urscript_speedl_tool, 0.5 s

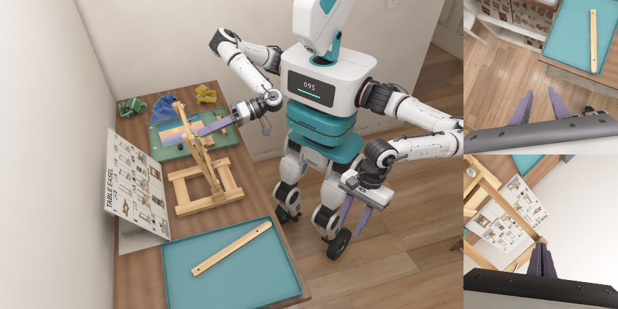R -156 673 817, -93 22 -29, 2 -76 -65, 3. L 274 834 540, -18 97 -18, -70 0 72, 42. Base. Camera 1042, -6 69 72, 100 9 0

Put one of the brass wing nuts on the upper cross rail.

speedl(in_tool([0.000, -0.002, -0.001, 0.02, 0.00, 1.24]), a=5) # right
rq_move(248) # right
speedl(in_tool([0.000, 0.000, 0.000, 0.00, 0.00, 0.00]), a=5) # left
rq_move(172) # left
set_base([0.000, 0.000, 0.000])
